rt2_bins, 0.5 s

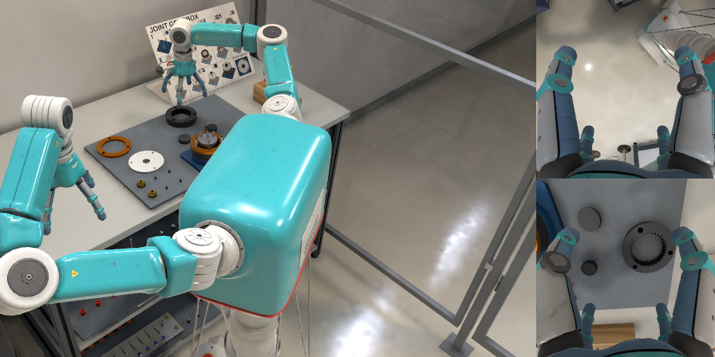R 463 -518 1006, 0 1 -100, 22 -98 -1, 126, tips 0 -69 123, 70 0 123, 0 70 123, -70 0 123. L 322 269 1205, 0 0 -100, 0 -100 0, 126, tips 0 73 123, 73 0 123, 0 -73 123, -73 0 123. Base. Camera -265 888 1947, 21 -74 -64, -94 -33 6

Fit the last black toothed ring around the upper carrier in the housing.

0 153 104 83 128 128 125 2 128 128 128 128 128 128 128 128 128 128 128 128 128 128 128 128 128 128 0 128 128 128 128 128 128 128 128 128 128 128 128 128 128 128
